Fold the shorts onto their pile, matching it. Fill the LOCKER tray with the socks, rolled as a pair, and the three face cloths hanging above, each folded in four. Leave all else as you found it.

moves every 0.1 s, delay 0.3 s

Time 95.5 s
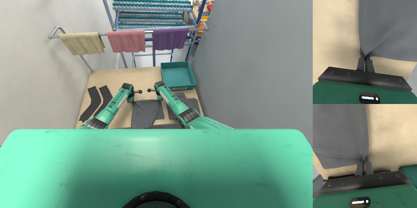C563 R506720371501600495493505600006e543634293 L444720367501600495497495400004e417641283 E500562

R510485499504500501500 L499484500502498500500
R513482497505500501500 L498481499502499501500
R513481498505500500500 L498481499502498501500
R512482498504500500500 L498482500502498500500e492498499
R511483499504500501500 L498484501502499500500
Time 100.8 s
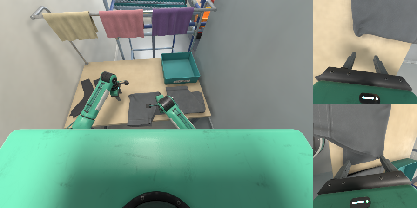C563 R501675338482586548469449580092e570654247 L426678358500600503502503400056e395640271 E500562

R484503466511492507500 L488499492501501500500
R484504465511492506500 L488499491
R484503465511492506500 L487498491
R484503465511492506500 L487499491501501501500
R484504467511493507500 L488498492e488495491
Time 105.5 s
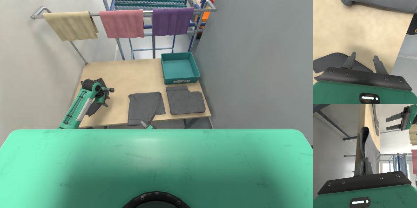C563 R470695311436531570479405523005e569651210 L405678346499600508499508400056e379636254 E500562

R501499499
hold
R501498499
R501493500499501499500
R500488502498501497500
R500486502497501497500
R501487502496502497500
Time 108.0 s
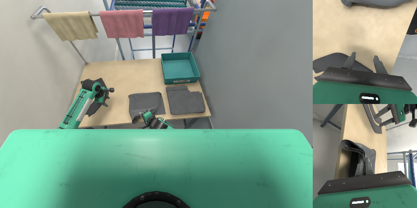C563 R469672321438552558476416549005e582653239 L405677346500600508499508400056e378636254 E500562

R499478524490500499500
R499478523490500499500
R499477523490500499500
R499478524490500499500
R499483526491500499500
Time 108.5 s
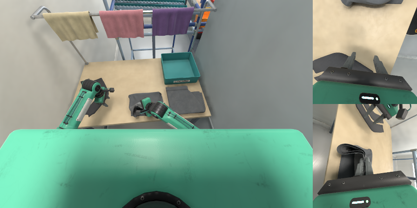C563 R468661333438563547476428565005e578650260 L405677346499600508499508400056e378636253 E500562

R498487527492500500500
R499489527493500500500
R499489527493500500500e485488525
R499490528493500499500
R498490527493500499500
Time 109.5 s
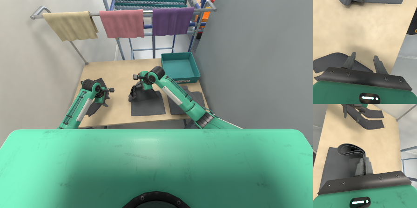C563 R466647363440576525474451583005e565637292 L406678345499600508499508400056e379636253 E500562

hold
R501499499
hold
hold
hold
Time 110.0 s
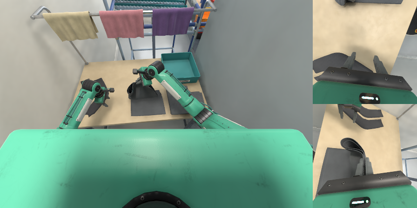C563 R465645367440577523474454585005e563635296 L406677345499600508499508400056e378636253 E500562

B505500500
B515501500
B528503500
B539504500
B546504500
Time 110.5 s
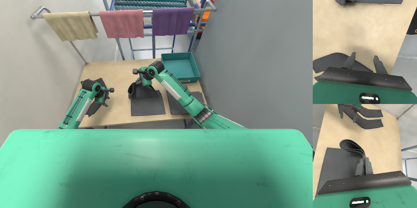C563 R465645367440577523474454585005e563635296 L406677346500600508499508400056e379636254 E500562

B548504500
B544503500
B536503500
B525502500
B512501500
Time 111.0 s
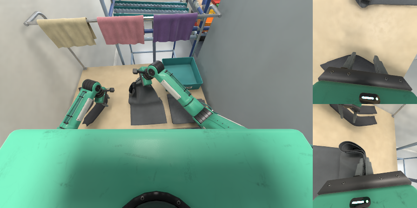C563 R465646367440577523474455585005e563635298 L406678346500600508499508400056e379636256 E500562

hold
hold
hold
hold
hold
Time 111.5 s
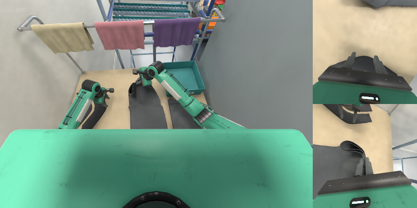C563 R465646366440577523474454585005e564635294 L406677344500600508499508400056e378635251 E500562

hold
hold
hold
hold
hold
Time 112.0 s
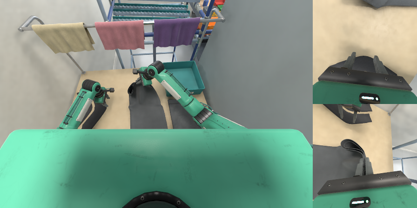C563 R465646367440577523474455585005e563635295 L406678345500600508499508400056e379636253 E500562

hold
hold
R500506508497500500500
R499515518495500500500
R499518522494500500500
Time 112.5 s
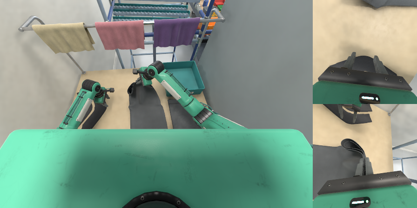C563 R465646367440577523474454585005e563635295 L406677345499600508499508400056e378636253 E500562

R500518522494501500500
R500518522494501500500
R501519522494500500500
R500520522496500500500
R500522521497500499500
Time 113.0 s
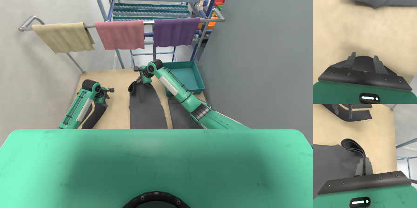C563 R465652375440578517474461588005e559631300 L406678345499600508499508400056e379636253 E500562

R500523520497501499500
R500523520497501500500
R499523520497500500500
R500521519
R501513511499501499500
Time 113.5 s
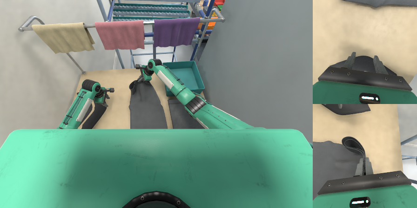C563 R464664387440580509474470592005e551624307 L406677345499600508499508400056e379636253 E500562

hold
R501498498500500500500
hold
hold
hold
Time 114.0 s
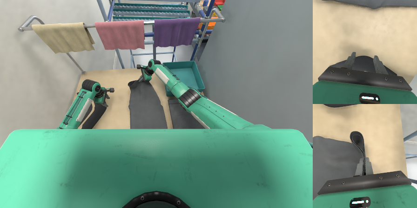C563 R464675396441581506474474593005e542616312 L406678345500600508499508400056e379635252 E500562

hold
R502497500500500500539
R503496500
hold
hold
R501499499
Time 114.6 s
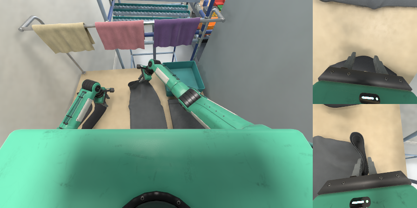C563 R464674396441580506474474593029e542616312 L406677345500600508499508400056e379636253 E500562

hold
hold
hold
hold
hold
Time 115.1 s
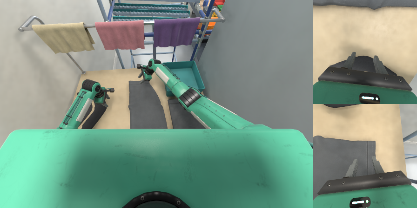C563 R464674396441580506474474593044e542616312 L406677345500600508499508400056e379636253 E500562

hold
R512486496501500500512 L509500498499499500500
R523473493502500501500 L516501497
R529468492503500501500 L520501496499498500500
R528470490502500499500 L520501496498498500500
R526485484501502494500 L519502496498498500500
R525502479500503488500 L518502497498498500500
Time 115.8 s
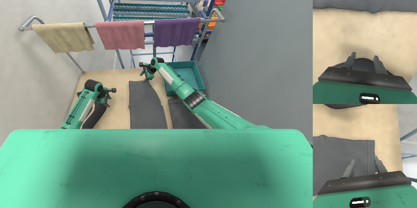C563 R470667395441580508474472592056e549620310 L410678345500600507500507400056e381637253 E500562

R525510476500503485500 L518502497498498500500
R526509476500504484500 L519501497498498500500
R528509475500504484500 L520502496498498500500
R528508475500504485500 L519502496498498500500
R527509475499504485500 L518502497
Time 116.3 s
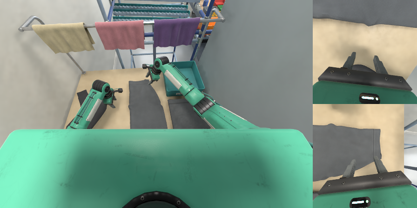C563 R484665385457589512473475593056e563626306 L419680343499600503504503400056e386640255 E500562

R527508476499504484500 L516503498500499500500
R527508475500504484500 L515504498500499499500
R526509475500504485500 L513504498
R522512475498504490500 L512504498
R518516475496505496500 L513504498e505501504
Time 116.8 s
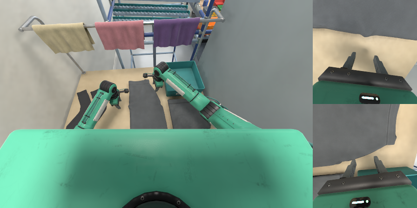C563 R498669372485598514475483595056e572629301 L429682342500600500507500400056e392643257 E500562

R517518475495506499500 L513504498
R517518475495506499500 L512504498
R516518475495505499500 L513504498
R515518475495506499500 L513504498
R515518475495506500500 L513504498
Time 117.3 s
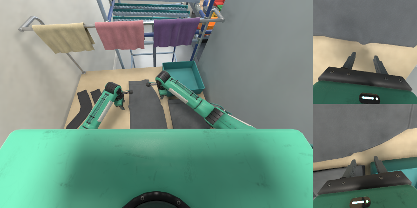C563 R508678359498600509482491598056e579633295 L435684341500600500507500400056e396644258 E500562

R514517477496505500500 L512504498
R510510485497503499500 L507502499
hold
R500499499500500500500
hold
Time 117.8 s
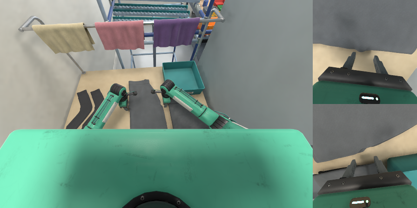C563 R515687347499600501492499600056e585638285 L441687341500600500507500400056e400646258 E500562

hold
hold
R498503501499500500500 L501502501
R496506503497500500500 L502504503
R495507505497500500500 L502505505
R495507505497500500500 L502505505
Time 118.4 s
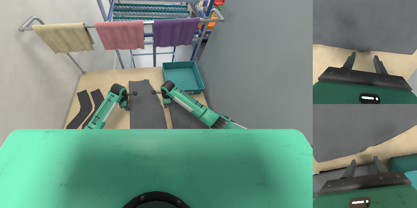C563 R516687346500600500492500600056e586639284 L442687341500600500507500400056e400646258 E500562

R496507504497500500500 L502505504
R495507504498500500500 L502504504
R496507502499500500500 L501505502
R498508500 L501506500
R499508499 L501505499
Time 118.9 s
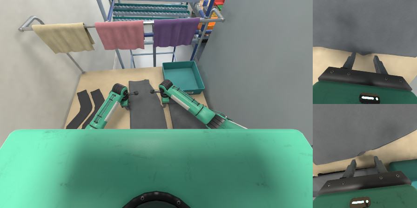C563 R514692348500600494492506600056e581638287 L442690343500600500507500400056e402646260 E500562

R498507498 L501505499
R494504499 L501506499
R490501499 L501506499
R489499499 L500505499
R489498498 L500503499
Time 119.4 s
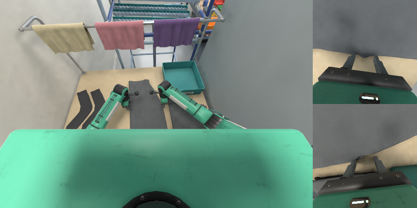C563 R512696349500600493492507599056e578639287 L443693344500600500507500400056e403647260 E500562

R493498498
hold
hold
R502493499504500500500
R504487499507500500500
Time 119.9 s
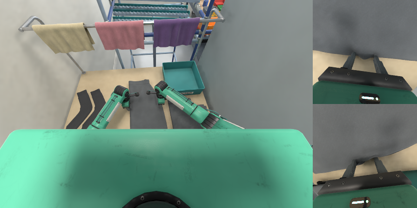C563 R507696349500600493492507599056e574639288 L443696344500600500507500400056e403647260 E500562

R503490499505500501500
hold
hold
hold
R501499499
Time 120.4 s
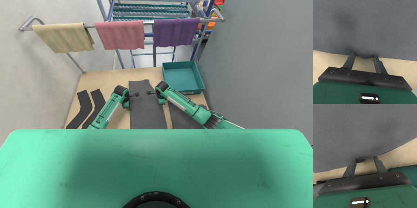C563 R507693349500600500492500600056e577639287 L443696344500600500507500400056e403647260 E500562

hold
R499500499 L501500499
R496502499499500499500
R496505499498500499500 L501501498
R498507499 L501502498
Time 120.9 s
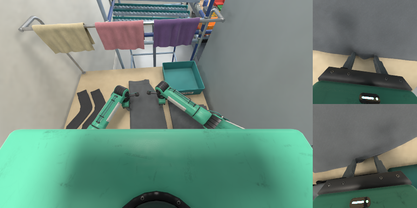C563 R508693349499600500492500600056e577639287 L443696344500600500507500400056e403647260 E500562

R499508499499500500500 L501502499
R500508498499500500500 L500502499
R501506499
R501503499
hold
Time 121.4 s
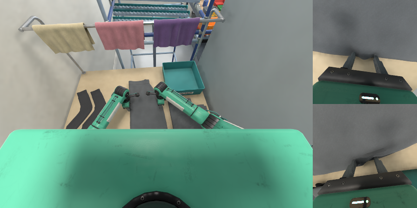C563 R506697349501600497492503600056e575639288 L443697344500600500507500400056e404647260 E500562

hold
R501502496499500500490 L501501496499500501490
R501502494499500500490 L501501494499500501490
R502502495499500500493 L501501494500500500490
L500501496500500500496
hold
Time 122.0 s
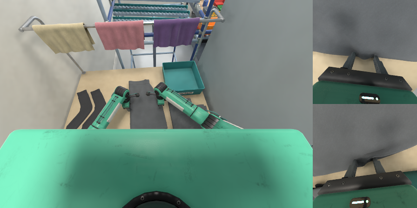C563 R506698349500600496492504600049e574639287 L443697344500600500507500400056e404647260 E500562

L500500499499500500500
hold
hold
R501502496499500499490 L501501496500500500490
R501502493 L501501494
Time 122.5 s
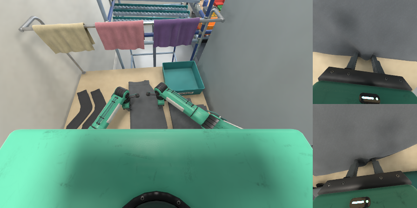C563 R506698348500600496492504600042e575640287 L443697343500600500507500400043e403647259 E500562

R502502494499500500500 L500500495499500500497
R502502496
hold
hold
hold
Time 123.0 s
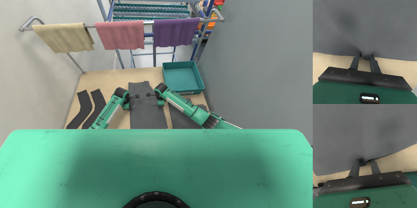C563 R506698347500600495492505600032e575640287 L443697342500600500507500400031e403647257 E500562

hold
R501502495498500499490 L501501495500500500490
R502502493497500499490 L501501493e496499498
R502502493498500500490
R501502496 L500501497500500501497
hold
L500501498499500500500
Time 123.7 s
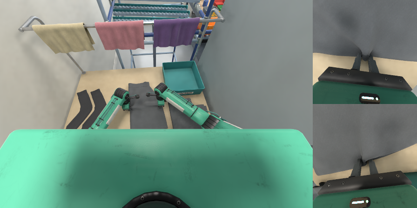C563 R506698345500600493492507599022e575640286 L443697340500600500507500400021e402647257 E500562

hold
hold
R501502496499500499490 L500501496500500500490
R501502494498500499490 L500501494500500500490
R501502494498500500493 L500501495500500501494
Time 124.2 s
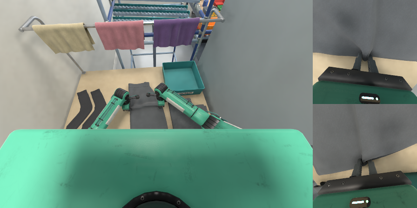C563 R506698345500600492492508599019e575640286 L443697340500600500507500400019e402647257 E500562

R501502496498500500495 L500501497499500501494
hold
hold
hold
hold
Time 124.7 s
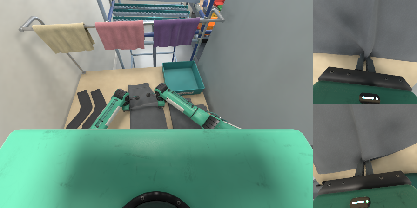C563 R507698344500599490492510599006e575640286 L444697339500600500508500400008e402647256 E500562

hold
R501496498503500500500 L500496500
R500490498506500500500 L500491500
R500487498507500500500 L501487500
R500485498507500501500 L501486500501500500500
R500484499506500501500 L500484500502500500500
R500484499505500500500 L500483499504500500500
